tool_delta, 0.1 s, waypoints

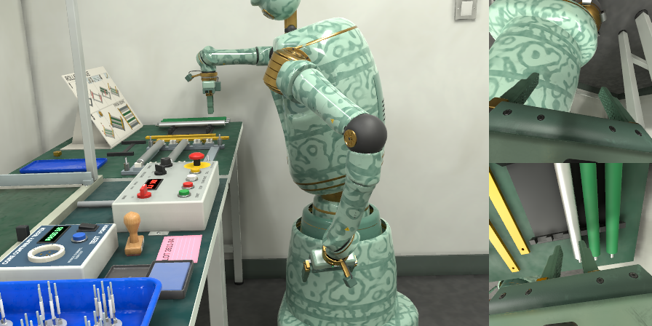R -150 324 2103, 0 100 -1, 1 1 100, 30. L 197 680 1334, -9 77 63, -99 1 -15, 110. Base. Camera 1165, -1 25 97, 100 4 0

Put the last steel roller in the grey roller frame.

R499509511499499503500 L500501500 B500500500
